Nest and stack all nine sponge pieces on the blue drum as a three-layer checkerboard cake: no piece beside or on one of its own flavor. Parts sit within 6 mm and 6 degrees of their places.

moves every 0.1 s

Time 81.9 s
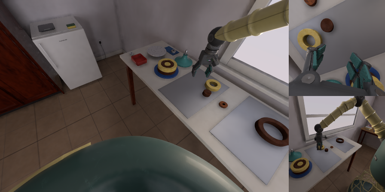C553 R596623387502600501401502513074e612497292

R529507457499509502500
R526510462499508501500
R522513469500508500500e514495482
R516518476499506500500
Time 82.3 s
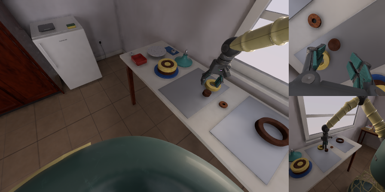C552 R606628372500600501403500525074e620492282

R510520482499504500500
R505518491
R501513497
R500508500500500500500
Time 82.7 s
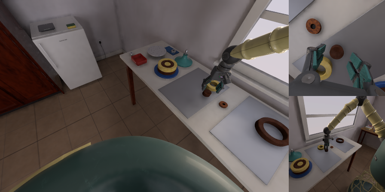C553 R608635368500600500404500527074e622494282

hold
hold
R499500500
R498500500
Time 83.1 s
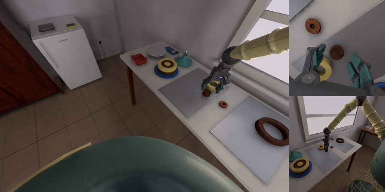C553 R608636368500600500404500527074e622494283

hold
R500501500
R500507501
R500513501
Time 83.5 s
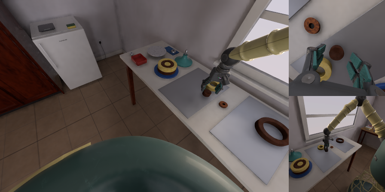C552 R608638368500600500404500527074e622495284

R500518500
R500518500
R499514500
R499510500
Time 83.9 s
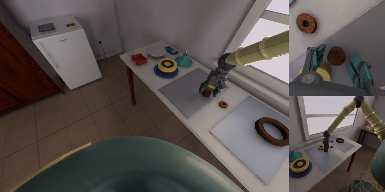C553 R608645368500600500404500527074e621498287

R500506500
hold
R500500500
hold
hold
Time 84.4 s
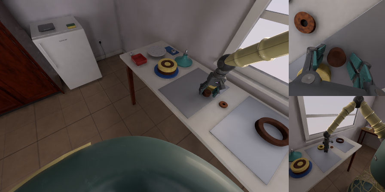C553 R608646368500600500404500527074e621499288

R500500500500500500460
R500500500500500500460
R500500500500500500460
R500500500500500500460
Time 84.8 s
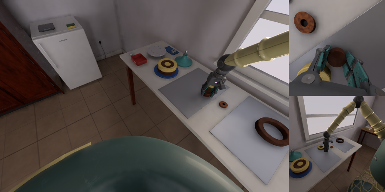C553 R608646368500600500404500527047e621499288

R500499500500500500490
R499499500500500500490
R499496500500500500490e503500497
R500490500
R501484499
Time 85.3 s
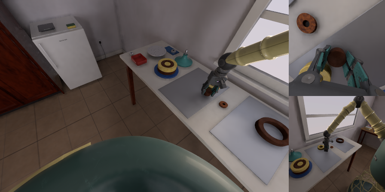C553 R608643368500600500404500527047e622499287

R500479499
R499480500
R499485500
R500491501
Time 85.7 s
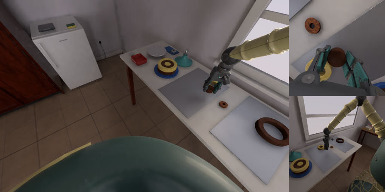C553 R608635368500600500404500527047e622494283

hold
hold
hold
hold
R498491501
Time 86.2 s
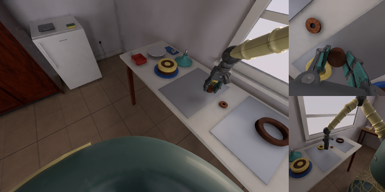C553 R608635368500600500404500527047e622494283

R496481503
R489472511e496492495
R482469520
R475474528
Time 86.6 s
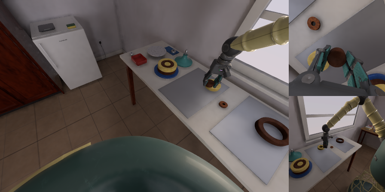C552 R604624373500600500404500528047e619491281

R468480533
R464486536
R464491537e477509526
R465495538e478513527
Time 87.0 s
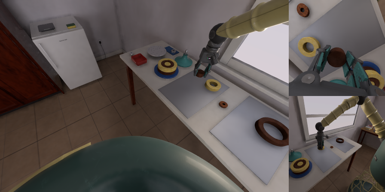C553 R590618388500600500404500527047e609492291

R464497539e476515528
R464498538e474516528
R464499538e473517528
R465501538e473519528
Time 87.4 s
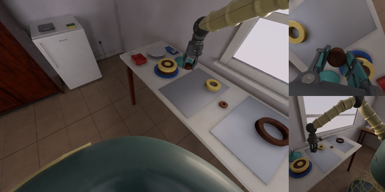C553 R574617405500600499404500527047e598500304

R465503537e473522527
R466504537
R467504536
R470506534
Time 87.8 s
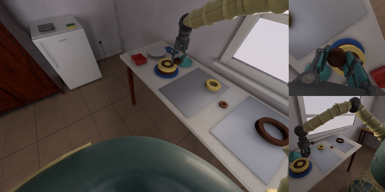C553 R561618419500600499404500527047e585510315

R474508530
R479510524
R484512517
R489512510
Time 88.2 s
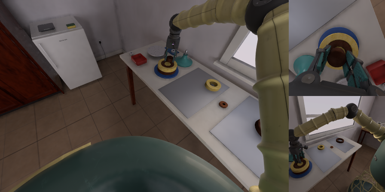C553 R550622432500600499404500527047e576521323

R495510504
R498507501
R500503500
hold
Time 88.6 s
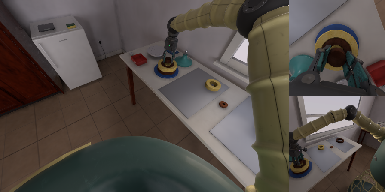C553 R548626433500600500404500527047e574523325

hold
hold
R501504499e504503501
R501509500
R500510500
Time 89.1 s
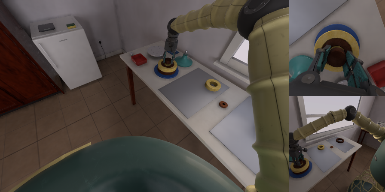C553 R548628433500600500404500527047e575524325

R499508500
hold
R500501500
hold
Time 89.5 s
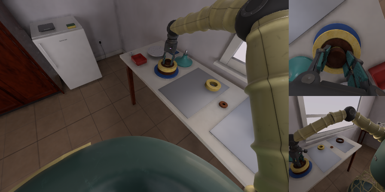C553 R548630433500600500404500527047e575525326

hold
R500500500500500500519
hold
hold
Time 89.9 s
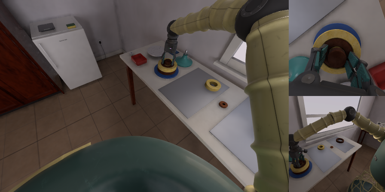C553 R548630433500600500404500527066e575526326

hold
hold
hold
R500489500
R502479498500500500540
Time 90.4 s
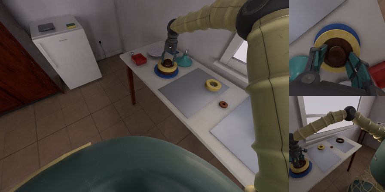C553 R548627433500600500404500527067e575525325

R514474491500500500540
R528476483500500500540
R540482477e532474479
R545490473e536478478
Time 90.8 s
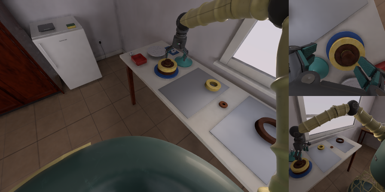C553 R561618426500600501404500527112e583514319

R546495472e535481478
R545496473e533483478
R546496474e532485478
R548498472e532487477
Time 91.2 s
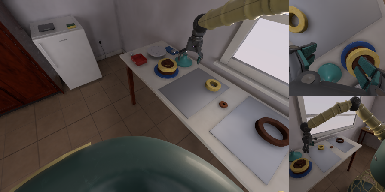C553 R579617415500600501404500527112e598506308

R548500472e532489476
R546502471e531490476
R547505470e530492476
R548507470e531496477
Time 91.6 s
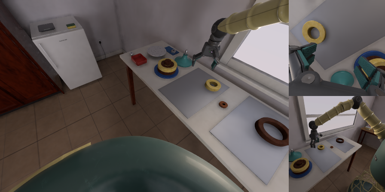C553 R602618401500600501404500527112e612502298

R547512471
R544516474
R537522478
R529526483
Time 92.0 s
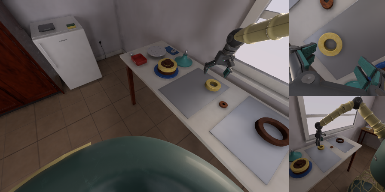C552 R620627390500600501404499527112e624503290

R520529488e515514499
R512528493
R506521496
R502513498
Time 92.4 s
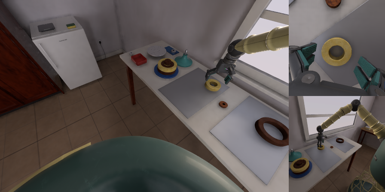C553 R625637387500600500404500527112e628508290

R500507499
hold
hold
R499500500
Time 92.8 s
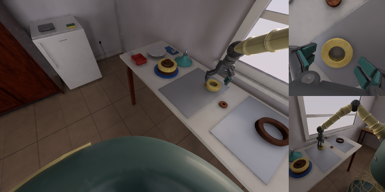C553 R625638387500600500404500527112e628509290

R498500501
hold
hold
hold
